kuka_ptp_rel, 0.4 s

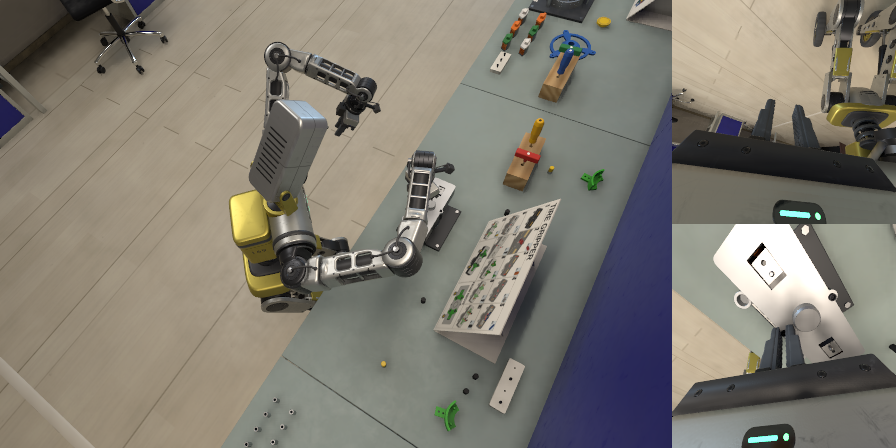R joints 110 16 -97 82 -71 91 48, 462 -31 117, 0 0 -100, 30 -96 0, 7. L joints -20 134 21 114 -43 100 18, 273 319 144, -51 13 -85, -25 -97 0, 26. Torso joints 302. Base. Camera 196 -696 1316, -1 48 -88, 97 -22 -13

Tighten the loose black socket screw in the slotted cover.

R: PTP_REL {A1 2.95, A2 -0.41, A3 -4.14, A4 0.10, A5 3.21, A6 -2.81, A7 47.15}
R: GRIP(0.0)
